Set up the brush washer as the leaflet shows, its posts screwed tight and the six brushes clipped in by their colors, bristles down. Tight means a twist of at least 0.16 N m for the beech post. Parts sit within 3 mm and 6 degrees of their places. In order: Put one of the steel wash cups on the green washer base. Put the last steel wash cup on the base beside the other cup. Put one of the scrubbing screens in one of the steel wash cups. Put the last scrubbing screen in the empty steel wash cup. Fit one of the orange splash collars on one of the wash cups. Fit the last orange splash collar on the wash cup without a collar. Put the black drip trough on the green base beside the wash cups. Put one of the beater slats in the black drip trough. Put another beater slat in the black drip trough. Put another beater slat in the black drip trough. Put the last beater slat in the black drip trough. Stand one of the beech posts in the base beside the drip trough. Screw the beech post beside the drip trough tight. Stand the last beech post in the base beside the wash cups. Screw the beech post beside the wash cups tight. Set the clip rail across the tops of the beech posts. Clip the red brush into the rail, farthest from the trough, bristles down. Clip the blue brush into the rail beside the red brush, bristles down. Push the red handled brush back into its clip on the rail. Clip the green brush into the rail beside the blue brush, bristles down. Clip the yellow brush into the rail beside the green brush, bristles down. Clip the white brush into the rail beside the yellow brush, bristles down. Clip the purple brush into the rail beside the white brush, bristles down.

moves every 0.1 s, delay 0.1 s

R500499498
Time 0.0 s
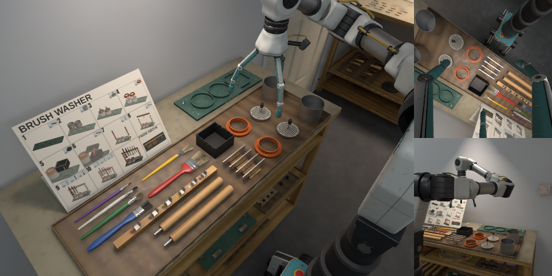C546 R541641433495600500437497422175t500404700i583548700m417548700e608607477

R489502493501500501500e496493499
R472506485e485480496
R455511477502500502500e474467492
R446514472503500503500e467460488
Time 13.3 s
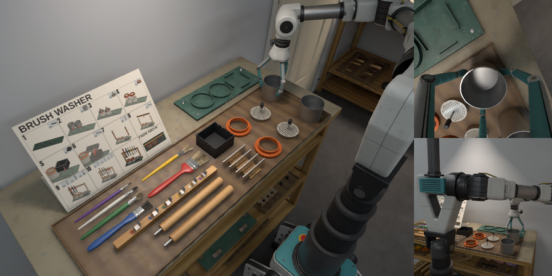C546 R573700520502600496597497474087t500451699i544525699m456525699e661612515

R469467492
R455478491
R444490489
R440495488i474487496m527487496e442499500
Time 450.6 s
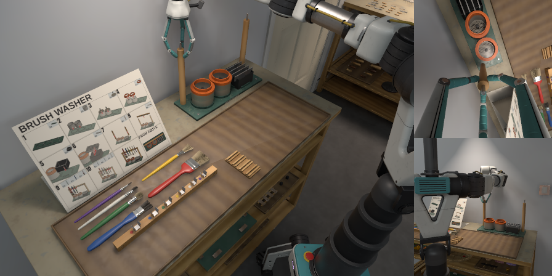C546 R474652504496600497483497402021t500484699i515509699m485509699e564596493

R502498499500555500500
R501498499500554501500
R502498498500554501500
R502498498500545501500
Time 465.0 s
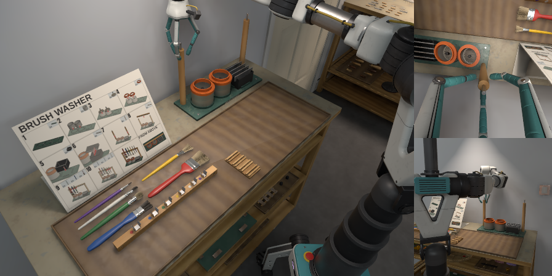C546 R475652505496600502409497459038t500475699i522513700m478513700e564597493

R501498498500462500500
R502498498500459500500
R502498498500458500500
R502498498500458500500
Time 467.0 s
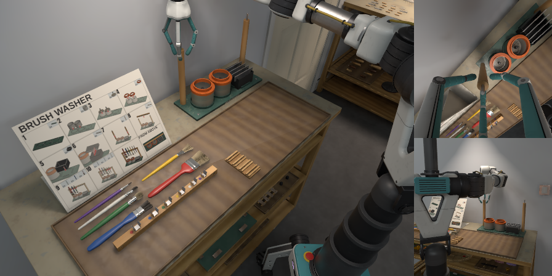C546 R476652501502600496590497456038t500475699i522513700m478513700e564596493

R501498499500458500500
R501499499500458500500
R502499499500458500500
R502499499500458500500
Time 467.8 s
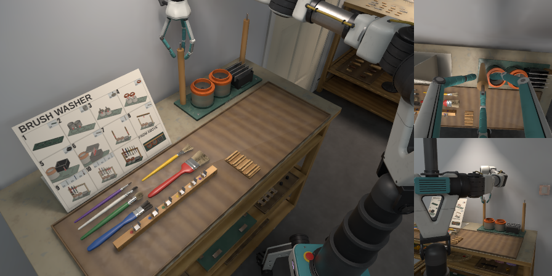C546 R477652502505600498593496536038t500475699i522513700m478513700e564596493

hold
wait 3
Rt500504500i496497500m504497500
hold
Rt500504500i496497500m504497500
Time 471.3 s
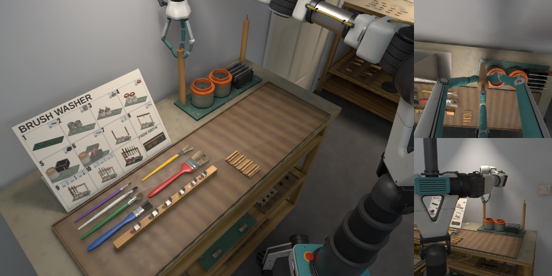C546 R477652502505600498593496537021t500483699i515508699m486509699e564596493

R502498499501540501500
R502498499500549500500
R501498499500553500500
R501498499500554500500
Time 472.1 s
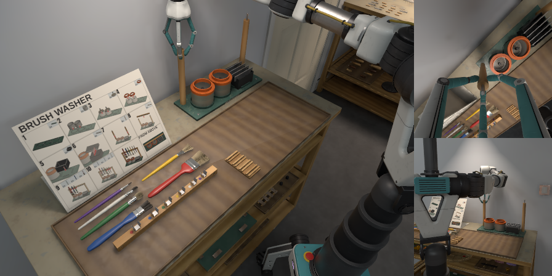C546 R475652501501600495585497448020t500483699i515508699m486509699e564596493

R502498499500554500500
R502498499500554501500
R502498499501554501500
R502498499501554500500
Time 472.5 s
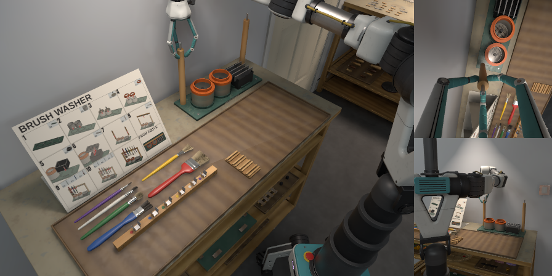C546 R474652502498600495541496409020t500483699i515508699m486509699e564597493

R502498499500554500500
R501498499500555500500
R502498499500555500500
R502498499500554500500
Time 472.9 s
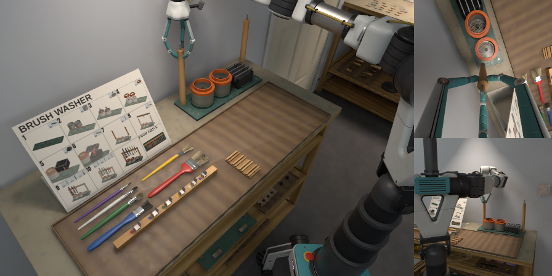C546 R474652504496600498482497402020t500483699i515508699m486509699e564597493

R502498498500554500500
R502498498500554501500
R502498498500554501500
R502498499500545500500
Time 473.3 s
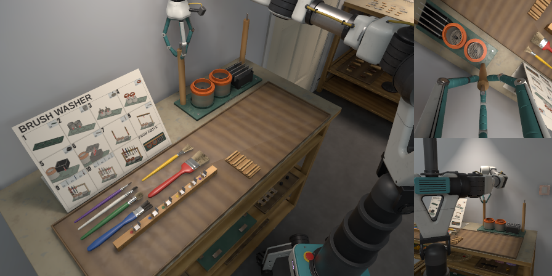C546 R474652505495600500430497429020t500483699i515508699m486509699e564597493

R502498499500529500500
R501498498500514500500
hold
hold
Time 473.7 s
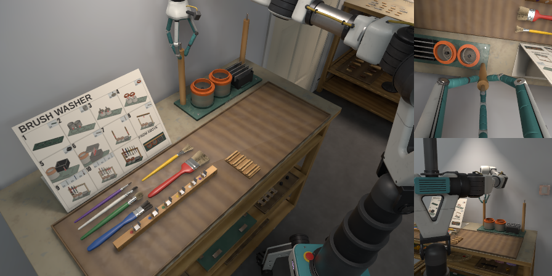C546 R475652505496600502408497461020t500483699i515508699m486509699e564598493

hold
Rt500508498i490494497m510494497
Rt500503499i497498499m504498499
Rt500499500i501500500m499500500
Rt500499500i501501500m499501500
Rt500498500i501501500m498501500
Rt500498500i502501500m498501500
Rt500494500i505503500m495503500
Rt500495500m495503500
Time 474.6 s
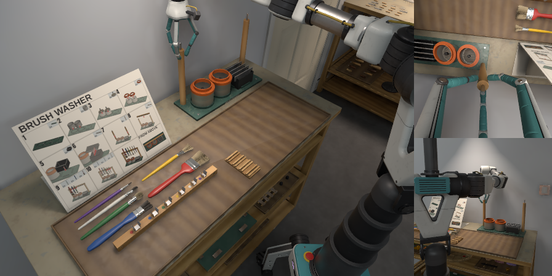C546 R475652505495600502408497462026t500480699i517509699m484510700e564598493

Rm496502500
hold
Rt500499500i501501500
hold
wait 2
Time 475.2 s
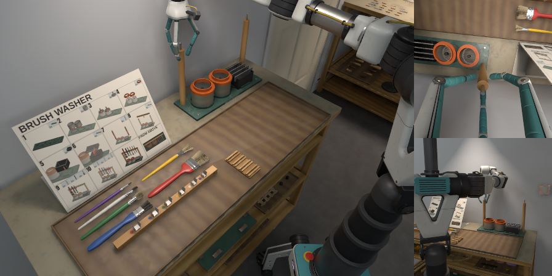C546 R475652505495600502408497462038t500474699i522513699m478513700e564598493

R502498499
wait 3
Rt500502500i498499500m502498500
Rt500504500i496498500m504497500
Rm504497500
Rt500504500i496498500m505498500
Rt500504500i496498500m505498500
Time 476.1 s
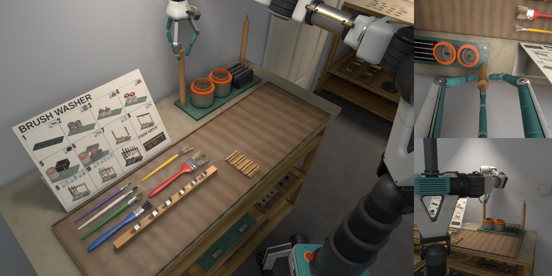C546 R475652505495600502408497462030t500478699i519511699m482510700e564598493

Rt500504500i496498500m505498500
Rt500504500i496497500m505497500
Rt500500501i500499500m500500499
Rt500503499i495497498m506496498
Rt500507497i489494496m511493495
Rt500511496i485492494m515491494
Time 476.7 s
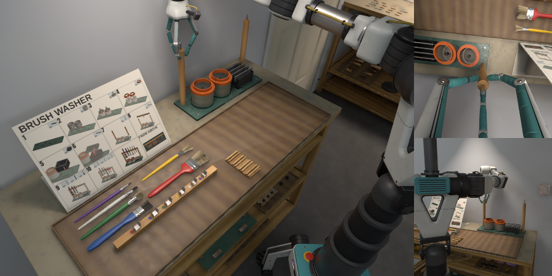C546 R475652505495600502408497462022t500482699i516509699m485509700e564598493

Ri486492495
hold
Rt500506498i491495497m510494497
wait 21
Rt500503499i495497498m505497498
Rt500501500i500500501m500500501
Rt500499500i501501500m499500500
Rt500498500i501501500m499501500
Rt500498500i502501499m498501499
Rt500497500i502501500m498501500
Rt500498500i502501500m498501500
Rt500498500i502501500m497502500
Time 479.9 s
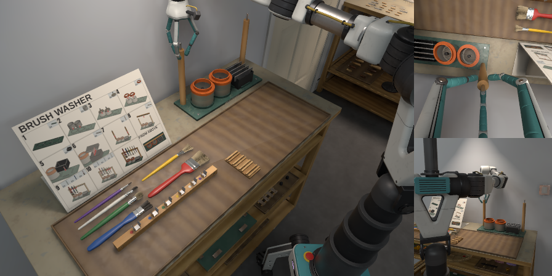C546 R475652505495600502408497462028t500479699i518510699m483510700e564598493

Rm497501500
Ri501501500
Rt500499500
hold
hold
Rt500500501
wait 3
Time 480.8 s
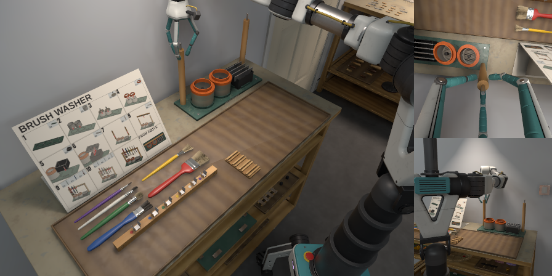C546 R475652505495600502408497462033t500477700i520511699m480511700e564598493

R502499499500498500500
R502499499500487500500
R502499499500475500500
R501498498500464500500
R501498498500460500500
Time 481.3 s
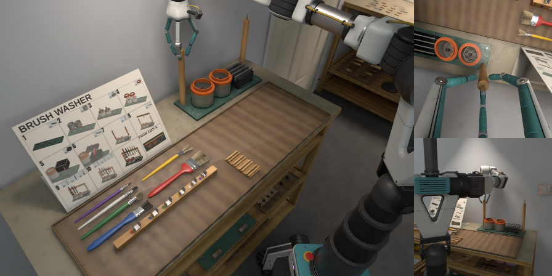C546 R475652505495600501415497448033t500477700i520511699m480511700e564598493

R501498498500458500500
R501498498500458500500
R502498498500458501500
R502498498500458501500
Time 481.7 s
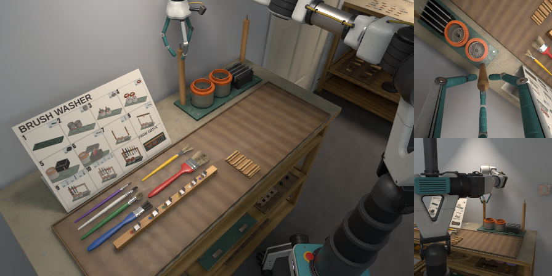C546 R474652504495600499446496416033t500477700i520511699m480511700e564597493

R502499498501458501500
R501499499501458500500
R501499499501458500500
R501498499500458500500
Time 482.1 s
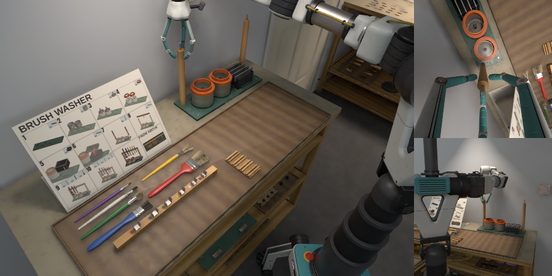C546 R474652503496600497490497401033t500477700i520511699m480511700e564597493

R502498498500458500500
R502498499500458500500
R502498498500458500500
R501498498500458500500
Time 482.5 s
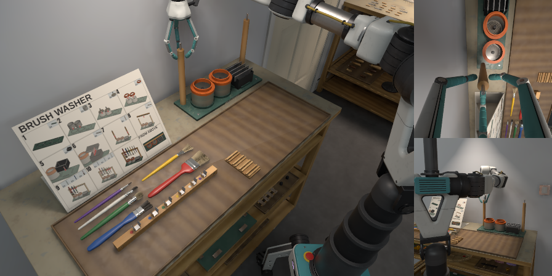C546 R474652502498600495536497407033t500477700i520511699m480511700e564597493

R501498498500458500500
R501498499501458500500
R502498499501458500500
R502498499500458501500
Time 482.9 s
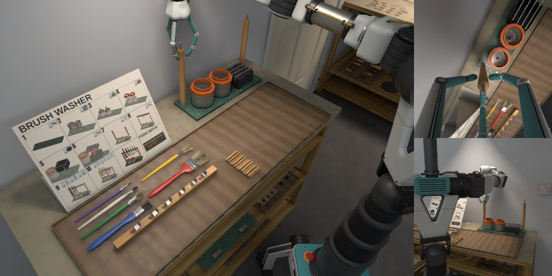C546 R475652502500600495574497433033t500477700i520511699m480511700e564596493

R502498499500458500500
R502499499500459500500
R501499498500459500500
R501499498500458500500
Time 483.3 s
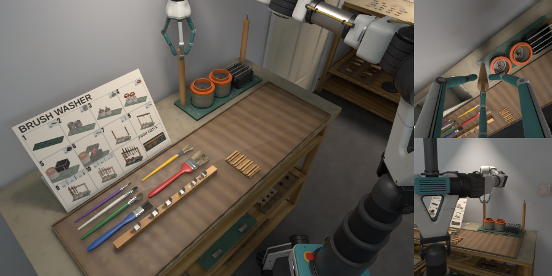C546 R476652502502600496596497473033t500477700i520511699m480511700e564596493

R502498498500458500500
R502498498500458500500
R502498498500460500500
R502498499500471501500
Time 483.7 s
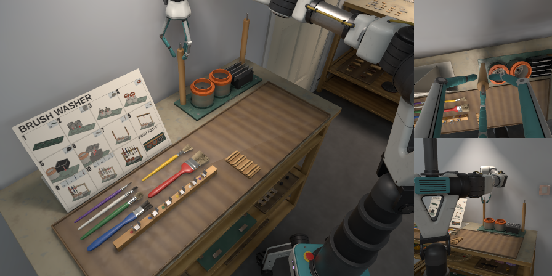C546 R477652501504600497598496519033t500477700i520511699m480511700e564596493

hold
hold
R502499499500498500500
hold
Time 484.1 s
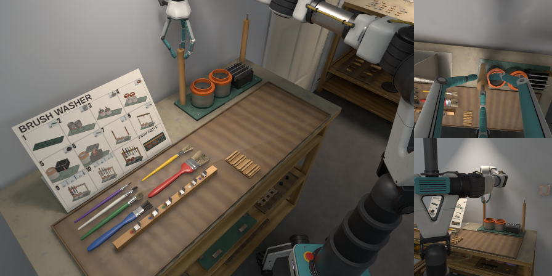C546 R477652502504600498593497538033t500477700i520511699m480511700e564596493

hold
hold
R502498498
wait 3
Rt500506500i496498501m505497500
hold
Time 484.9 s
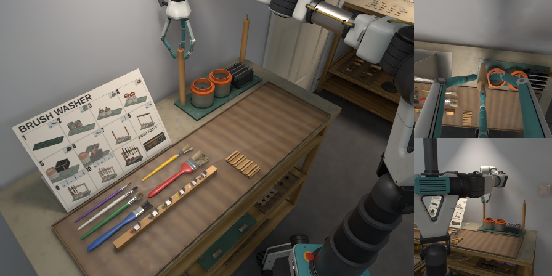C546 R477652502504600498592497538033t500477700i520511699m480511700e564596493

Rt500506500i496497500
Rt500501500i495497500m505497500
Ri495497499m501500499
Rt500504499i497498499m503498499
Rt500509498i492496497m508495497
Rt500511496i489494495m511494496
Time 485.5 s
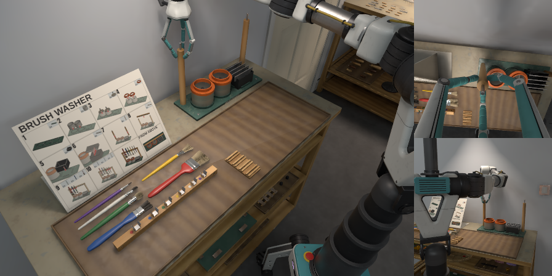C546 R477652502504600498592497538022t500483700i515509700m484509700e564596493

Ri490494496
Rt500509497
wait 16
R502498499500504500500
R502498499500510500500
R502498499500516500500
R502498498500519500500
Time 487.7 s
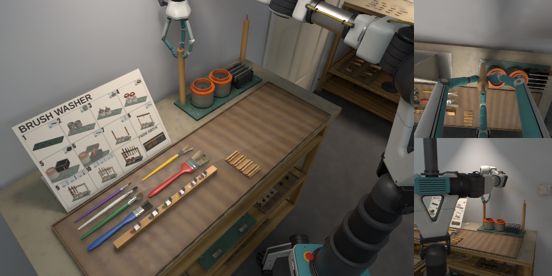C546 R477652502504600498594497535021t500483699i515508700m485509699e564596493

R502498498500521500500
R501498498500521500500
R501498498500521500500
R502498498500521500500
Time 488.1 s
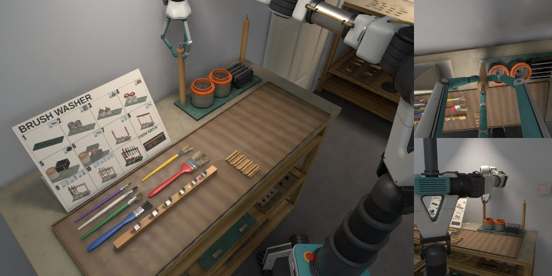C546 R477652501504600496599497514021t500483699i515508700m485509699e564596493

R502498498501521500500
R502498499501521500500
R502498499500521500500
R502498499500521500500
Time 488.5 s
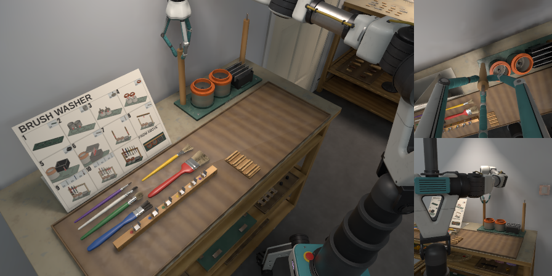C546 R476652501503600496600497491021t500483699i515508700m486509699e564596493

R502498499500521500500
R502498498500521500500
R501498498500521500500
R501498498500521501500
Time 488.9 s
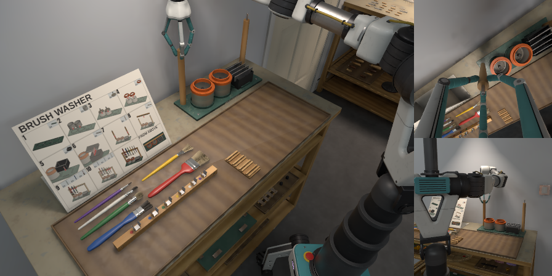C546 R476652501502600495595496468021t500483699i515508700m485509699e564596493

R502498499500521501500
R502498499500521500500
R502498499500517500500i489495496m509492496
R501498498500511500500
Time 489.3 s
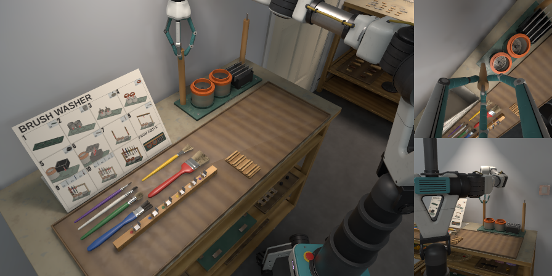C546 R475652502500600495585497447021t500484699i515508700m486509699e564597493

hold
hold
hold
hold
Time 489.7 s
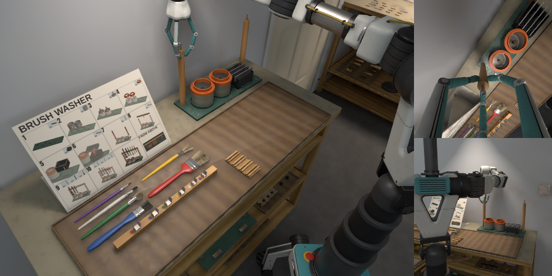C546 R475652502500600495579497439021t500484699i515509699m485509699e564597493

R502498498500508500500
R502498498500523500500
R502498498500538500500
R502498499500546500500m510494497
R502498499500550500500
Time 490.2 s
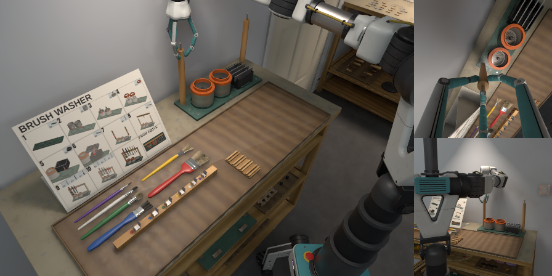C546 R475652502499600495566497425021t500484699i515509699m485509699e564597493

R501498499500550500500
R501498498500551500500
R501498498500550500500
R502498498500551500500
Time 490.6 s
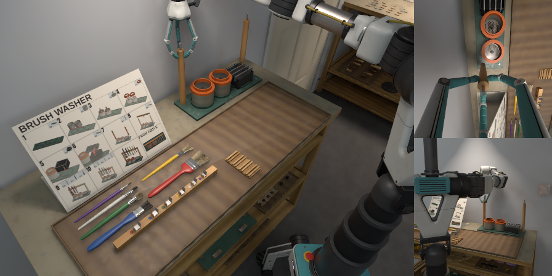C546 R474652503497600496517497402021t500484699i515509699m485510699e564597493

R502498498500550500500
R502498498500551500500
R501498498500550500500
R501498499500551500500
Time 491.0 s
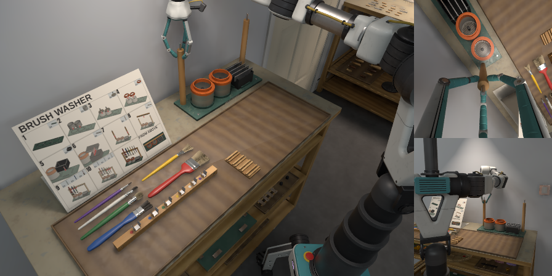C546 R474652504495600498463496407021t500484699i515509699m486509699e564598493

R501498499500550500500
R502498499500551500500
R502498498500542500500
R502498498500528500500t500510497i487494496m510492496
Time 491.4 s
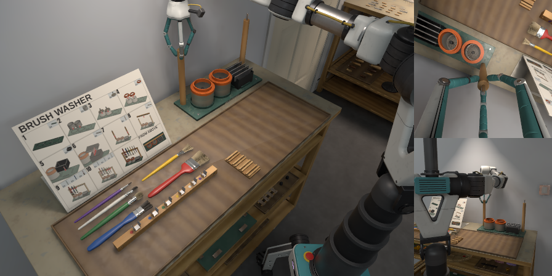C546 R475652505495600501419497441021t500484699i515509699m486509699e564598493

Rt500509497i489495496m509493496
hold
hold
hold
